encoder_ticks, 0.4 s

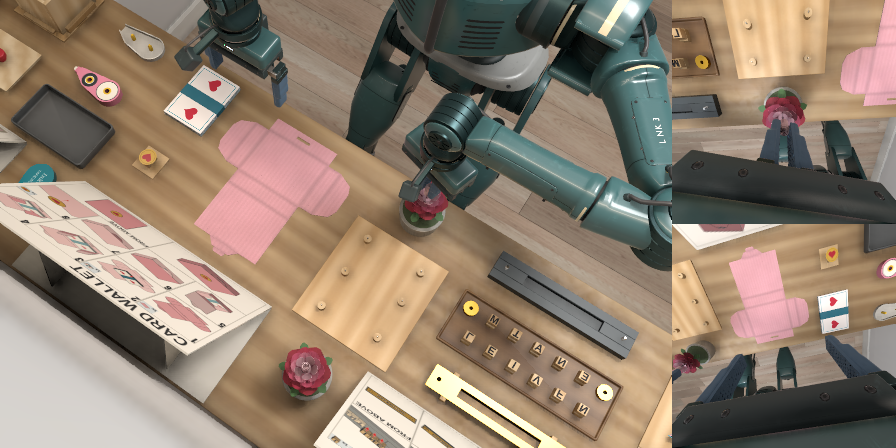R joints 87 49 -60 119 -78 115 -107, 367 -198 251, 0 0 -100, 0 -100 0, 110. L joints 98 40 -94 131 -85 87 -106, 313 113 140, 0 0 -100, -29 -96 0, 11. Torso joints 395. Base. Camera 769 217 1120, -30 -19 -94, -56 83 2
3036,2600,1366,3404,1165,3357,829,110,3163,2502,978,3540,1086,3036,844,11,395,0,0,2048

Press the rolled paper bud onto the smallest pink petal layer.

3036,2601,1366,3404,1166,3357,829,110,3159,2507,975,3542,1080,3034,841,9,395,0,0,2048
